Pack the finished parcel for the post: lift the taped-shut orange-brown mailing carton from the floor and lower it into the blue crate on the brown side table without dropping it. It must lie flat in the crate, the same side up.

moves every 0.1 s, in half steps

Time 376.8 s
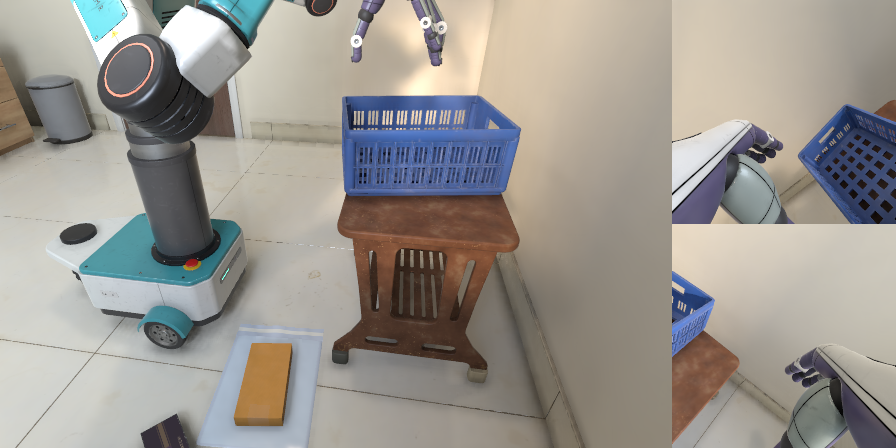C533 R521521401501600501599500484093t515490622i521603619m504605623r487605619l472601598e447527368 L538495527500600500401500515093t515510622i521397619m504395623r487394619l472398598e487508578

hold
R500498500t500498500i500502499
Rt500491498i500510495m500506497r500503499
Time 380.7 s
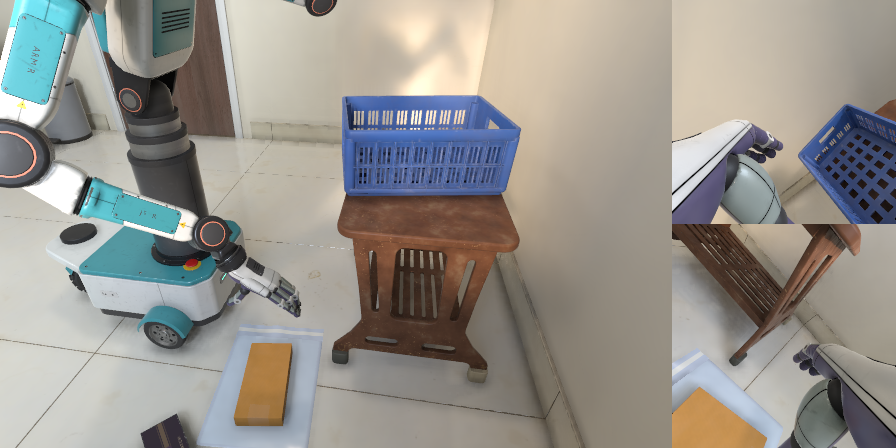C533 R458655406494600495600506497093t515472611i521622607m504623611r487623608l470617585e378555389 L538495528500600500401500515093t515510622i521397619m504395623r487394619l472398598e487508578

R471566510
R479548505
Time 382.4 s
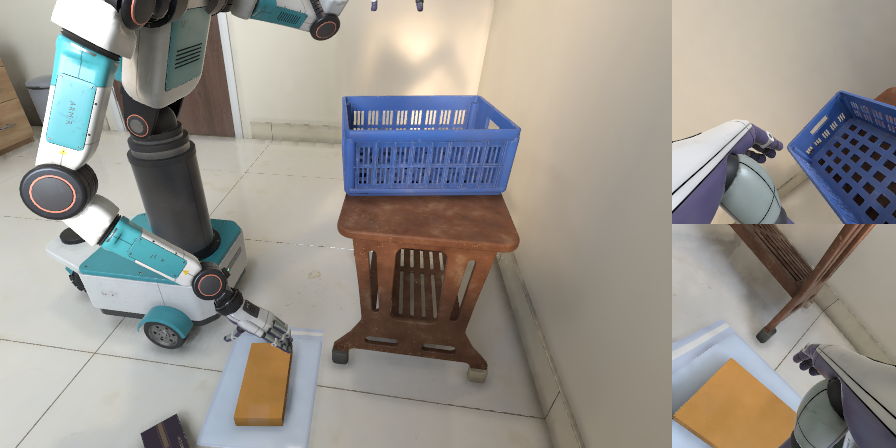C533 R452687408492600495600508498093t515472611i521622607m504623611r487623608l470617585e378578403 L539515527500600500401499515093t515510622i521397619m504395623r487394619l472398598e489526582

R502540499e501540512 L497538499e510538508
R503538501e501540512 L498536501e508536509
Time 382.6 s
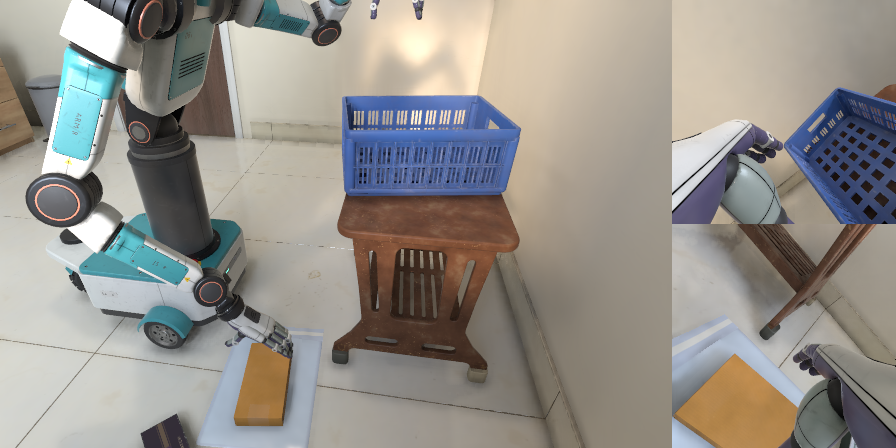C533 R452691408492600495600508498093t515472611i521622607m504623611r487623608l470617585e378582404 L538520527500600500401499515093t515510622i521397619m504395623r487394619l472398598e490530583

R504534499e499538510 L498532501e510534508
R504526499e496534508 L496522501e515530504
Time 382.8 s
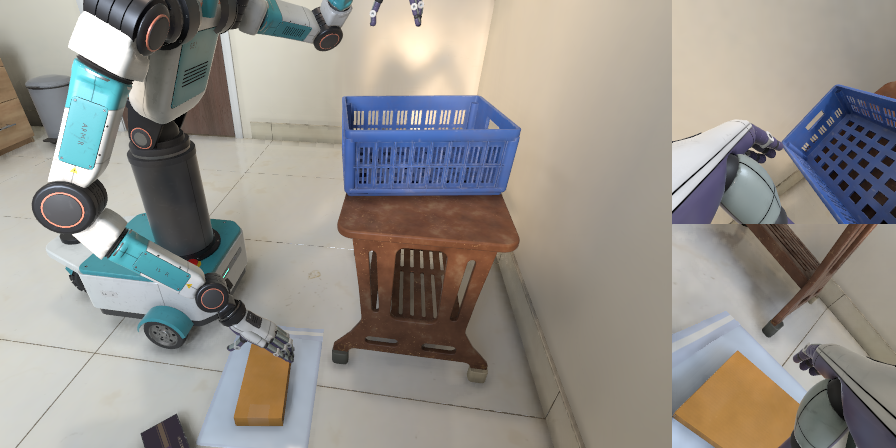C533 R453695408492600495600508498093t515472611i521622607m504623611r487623608l470617585e378586405 L538524527500600500401500515093t515510622i521397619m504395623r487394619l472398598e491534584

R506510498499500498500 L496506501499500498500
hold
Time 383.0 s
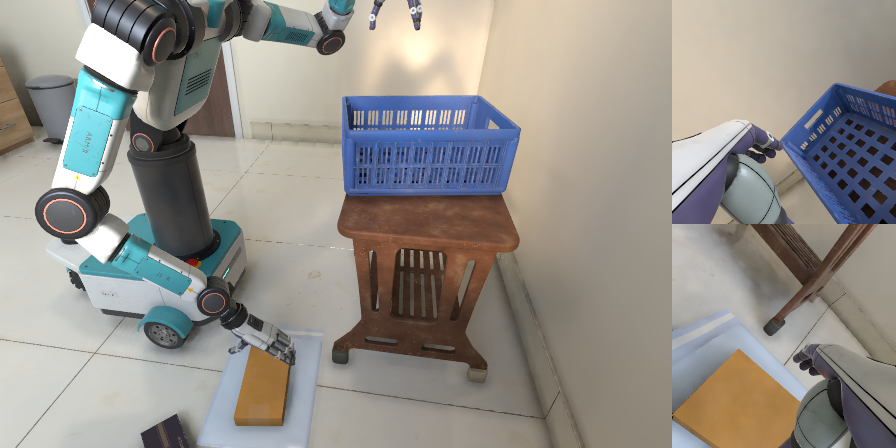C533 R454697408493600495600507498093t515472611i521622607m504623611r487623608l470617585e378589406 L538525527500600500401500516093t515510622i521397619m504395623r487394619l472398598e493536584

hold
hold
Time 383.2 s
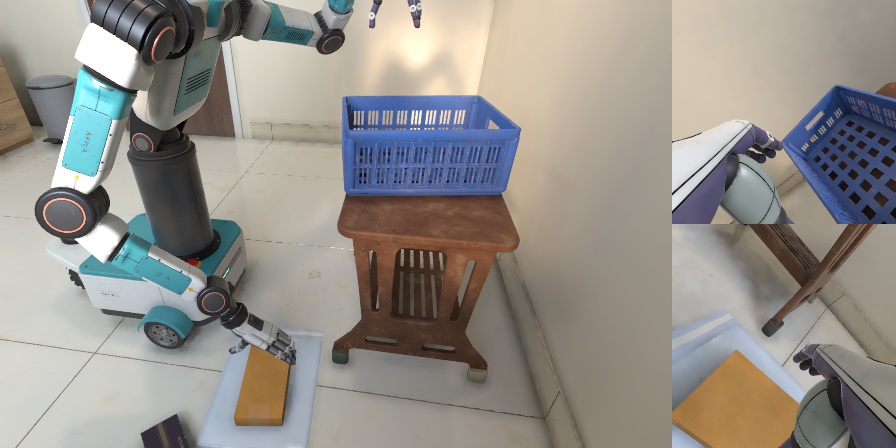C533 R454696408493600494600507498093t515472611i521622607m504623611r487623608l470617585e378589406 L538524527501600500401501516093t515510622i521397619m504395623r487394619l472398598e493536584

hold
R504510485
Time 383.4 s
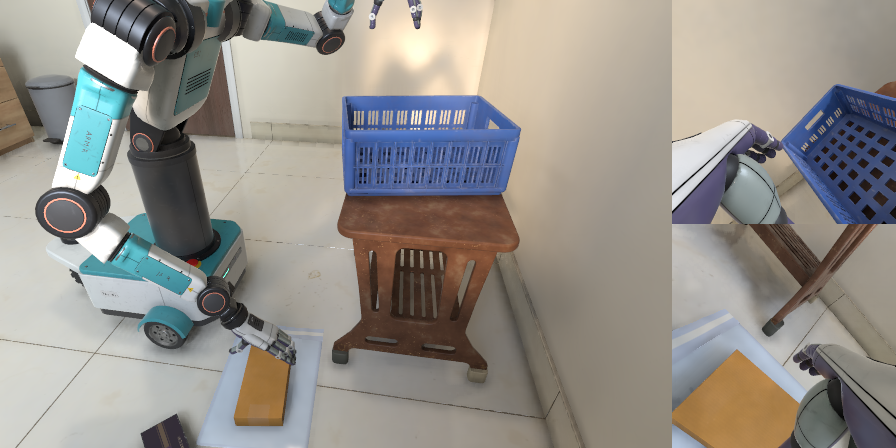C533 R454696408493600494600507498093t515472611i521622607m504623611r487623608l470617585e378589406 L538524527500600500401500516093t515510622i521397619m504395623r487394619l472398598e493536584

R507522471
R505544475
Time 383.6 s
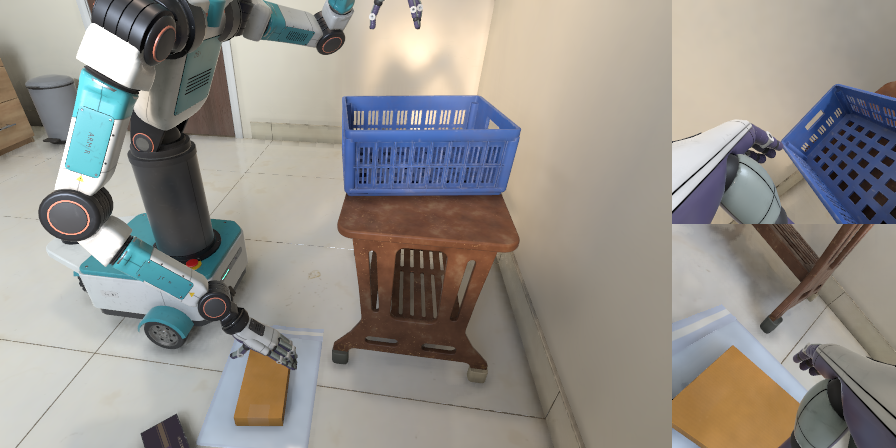C533 R455699404493600494600507498093t515472611i521622607m504623611r487623608l470617585e381589404 L538525527500600500401500516093t515510622i521397619m504395623r487394619l472398598e493536584

R501560490
R498560501
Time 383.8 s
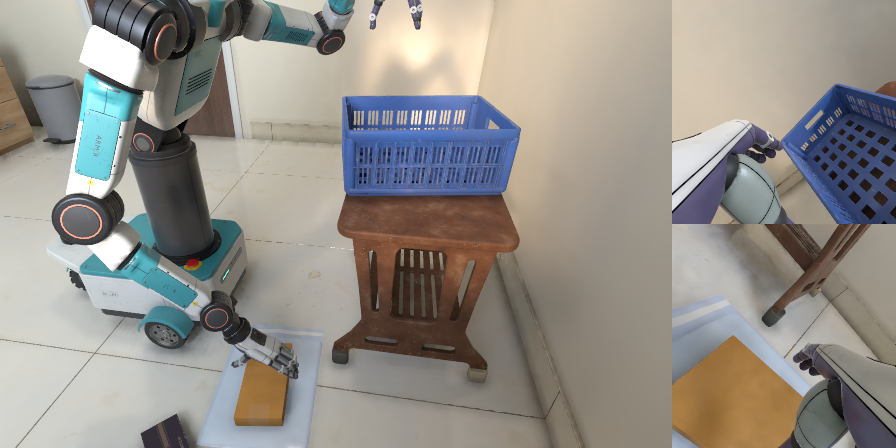C533 R455705403493600495600507498093t515472611i521622607m504623611r487623608l470617585e386592406 L538525527500600500401500515093t515510622i521397619m504395623r487394619l472398598e492536584

R498548501
R498534501
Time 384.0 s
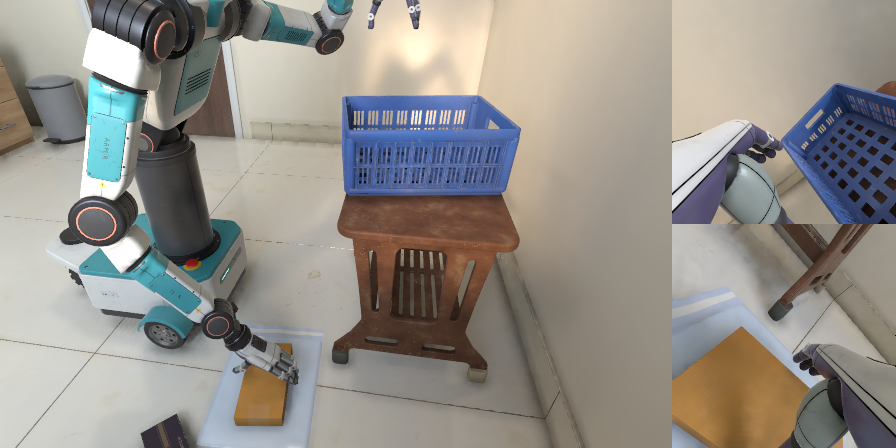C533 R455711404493600495600507498093t515472611i521622607m504623611r487623608l470617585e390595408 L537525527500600500401500515093t515510622i521397619m504395623r487394619l472398598e492536584

R498520501
R500510500
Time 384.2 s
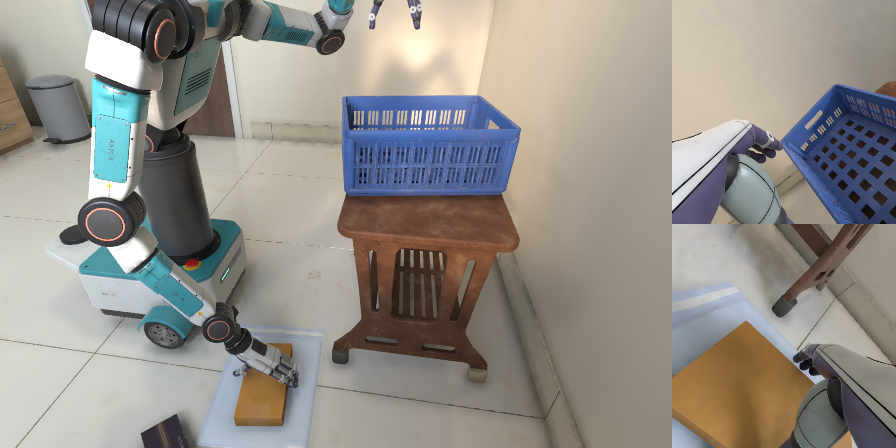C533 R455713404493600495600507498093t515472611i521622607m504623611r487623608l470617585e392596410 L538525527500600500401500515093t515510622i521397619m504395623r487394619l472398598e492536584

L498498501
hold
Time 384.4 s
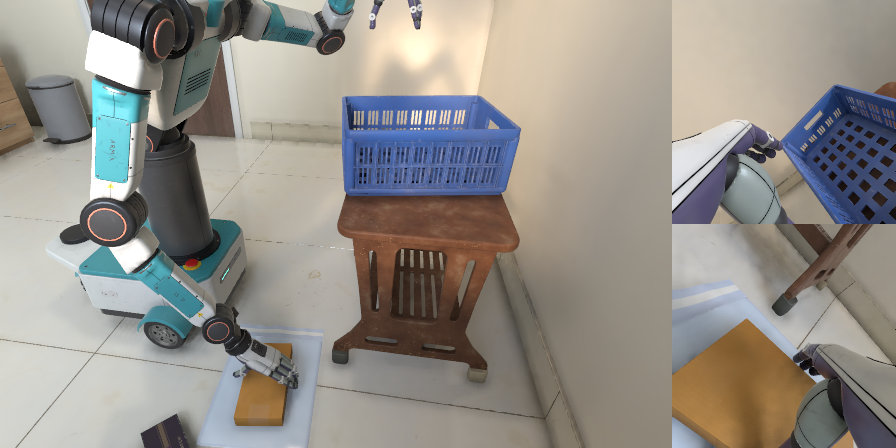C533 R455714404493600494600507498093t515472611i521622607m504623611r487623608l470617585e393596410 L538524527500600500401500516093t515510622i521397619m504395623r487394619l472398598e493536584

L498500504
R501498502
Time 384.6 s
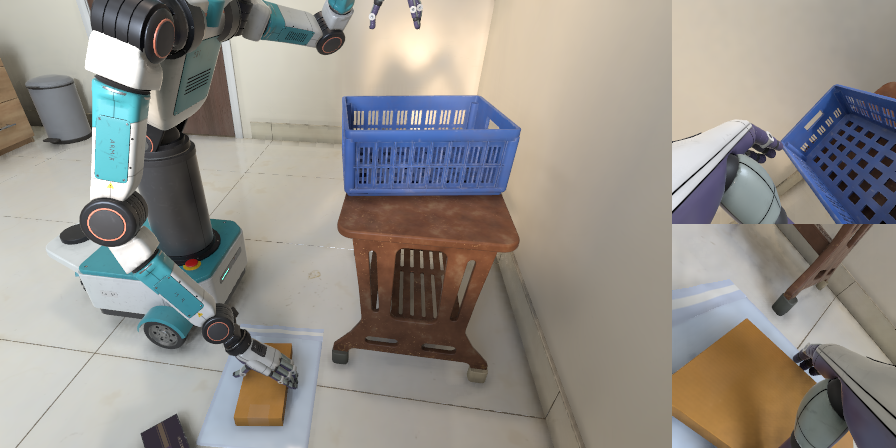C533 R454714404493600494600507498093t515472611i521622607m504623611r487623608l470617585e393596410 L538525527500600500401500516093t515510622i521397619m504395623r487394619l472398598e492536584

hold
Rt500500502i500498502m500497502r500498502l501498502
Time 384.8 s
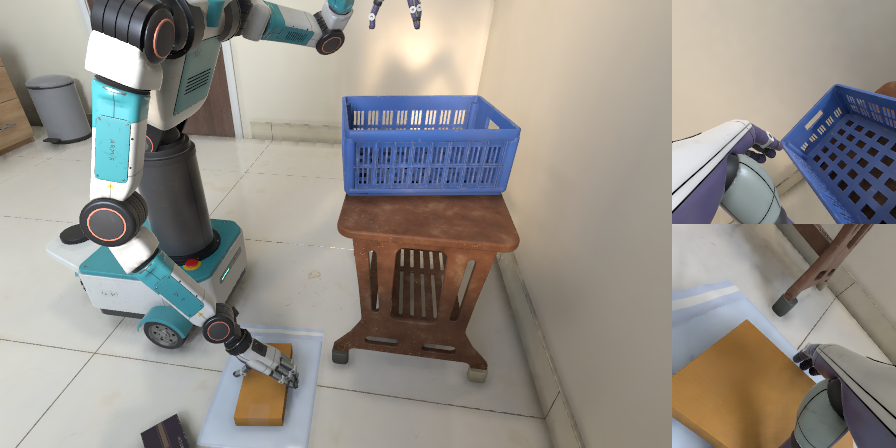C533 R455714404493600494600507498093t515472611i521622607m504623611r487623608l470617585e393596410 L538525527500600500401500515093t515510622i521397619m504395623r487394619l472398598e492536584

R499500498t500505504i500495504m500494504r500494504l501495505
Rt500509505i500491506m500491506r500491506l501492507
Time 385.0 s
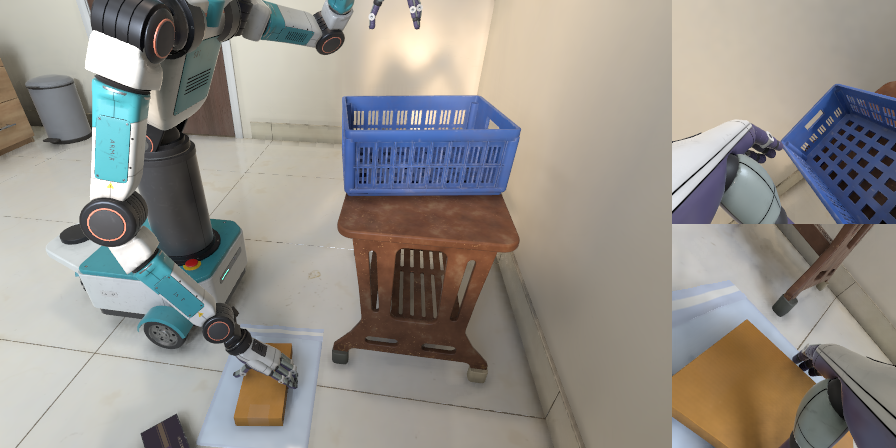C533 R455714404493600494600507498093t515473613i521619609m504620613r487621610l471615587e393596410 L538525527500600500401500515093t515510622i521397619m504395623r487394619l472398598e492536584

R502500499t500512506i500490507m500490507r500489507l501491508
Rt500504504i500489507m500489507r500489507l500490508
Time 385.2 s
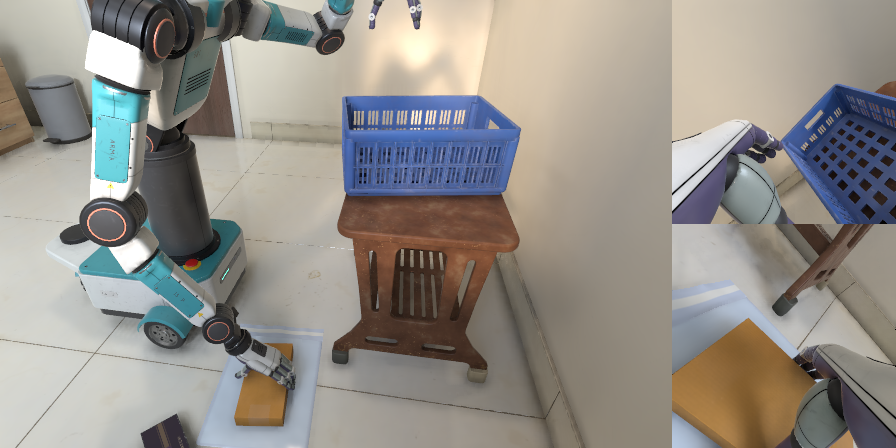C533 R455714404493600494600507498093t515477615i521615613m504614618r488615614l472609593e393596410 L538525527500600500401500515093t515510622i521397619m504395623r487394619l472398598e492536584

Rt500495498i500501499m500489505r500494503l500491507
Rt501499500i500495502m500499500r500499500l500496503
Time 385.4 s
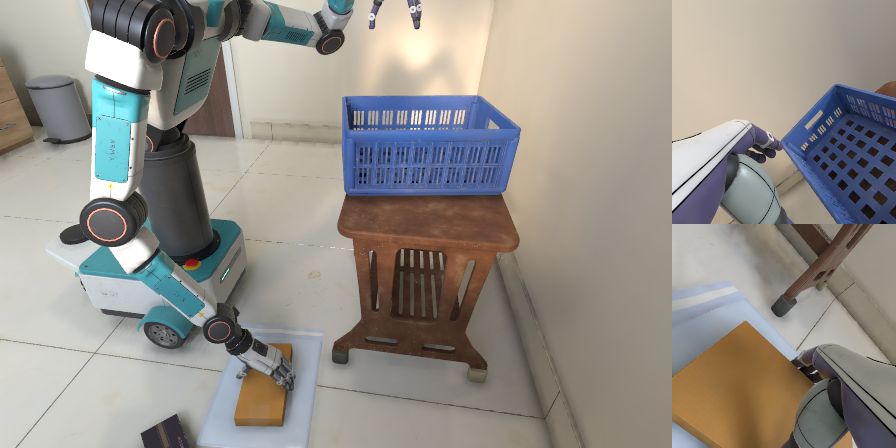C533 R455714403493600494600507498093t515476617i521611615m504607622r487610617l471603597e393596409 L538525527500600500401500515093t515510622i521397619m504395623r487394619l472398598e492536584

Rt500504501i500496501m500502498r500501500
Rt500507503i500492503m500501499r500501500 L498498501
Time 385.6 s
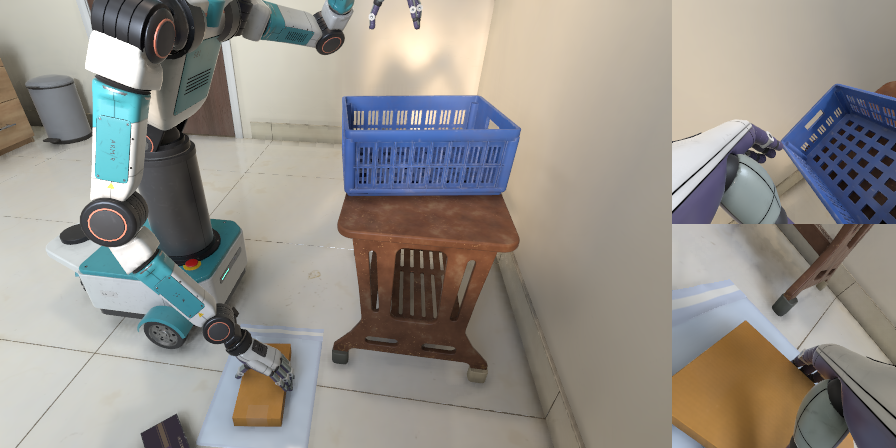C533 R455714404493600494600507498093t515477616i521610615m504608621r487611616l472602598e393596410 L538525527500600500401500515093t515510622i521397619m504395623r487394619l472398598e492536584

Rt500508503i500493503m500498501r500499500l500499501
Rt500510503i500491504m500495503r500496502l500497502
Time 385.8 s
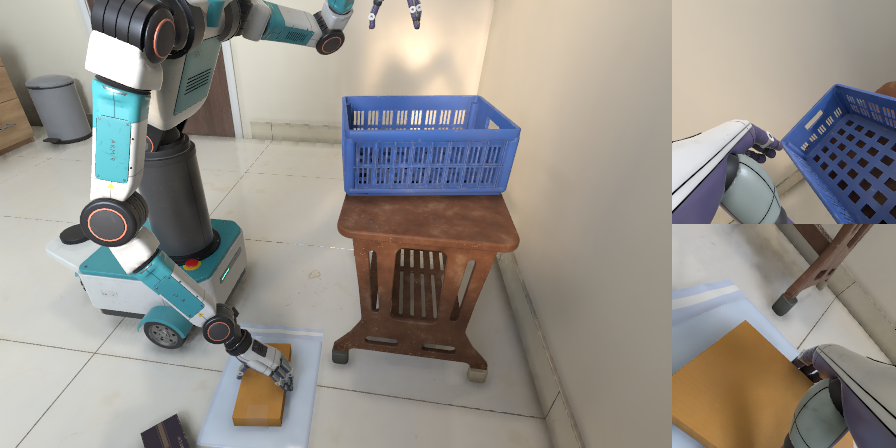C533 R455714403493600494600507498093t515480618i521608616m504607621r487611617l472602598e393596410 L538525527500600500401500515093t515510622i521397619m504395623r487394619l472398598e492536584

Rt500511502i499490504m500495502r500498501
Rt500512503i499488505m500495502l500497502 L500500500
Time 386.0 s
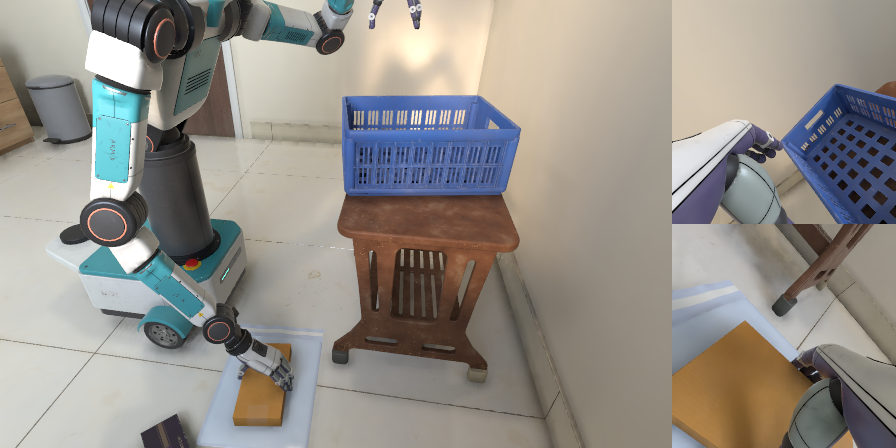C533 R455714403493600494600507498093t515482618i521608617m504605622r487609617l472600599e393596410 L538524527500600500401500515093t515510622i521397619m504395623r487394619l472398598e492536584

Rt500512503i499487505m500495501r500496501
R500500500t499512503i500485505
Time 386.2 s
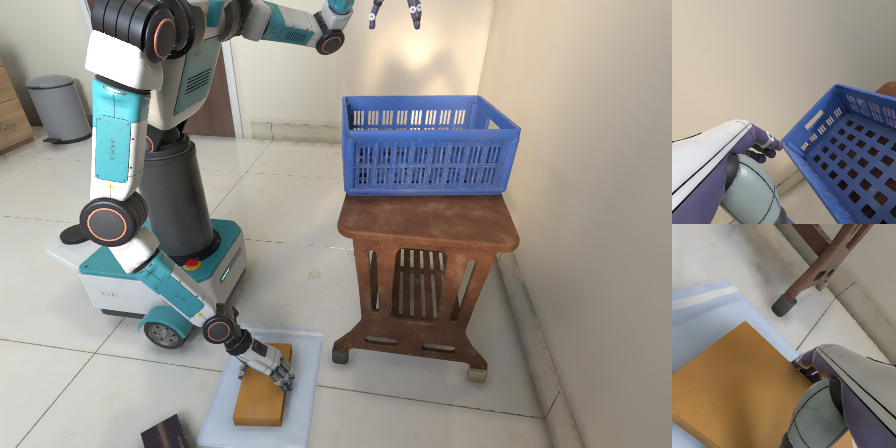C533 R455714403493600494600506498093t516483618i521610616m504605623r487609617l471599600e393596410 L538525527500600500401500515093t515510622i521397619m504395623r487394619l472398598e492536584

R500496500t499514503i500482506m500495501r500498501
R500490500
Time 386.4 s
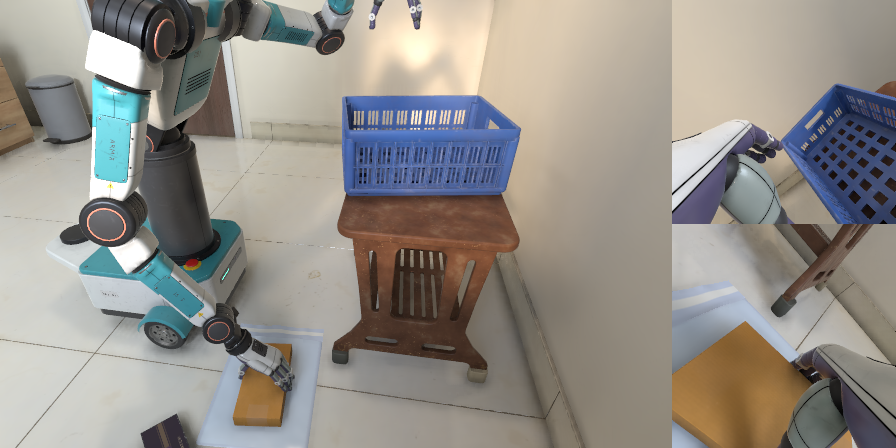C533 R455713403493600495600506498093t516483619i521610616m504605623r487608618l472598600e392596409 L538525527500600500401500515093t515510622i521397619m504395623r487394619l472398598e492536584

R500476500500500500500t498515503i500481506m500494501
R500462500t498516503m500493501r500497501
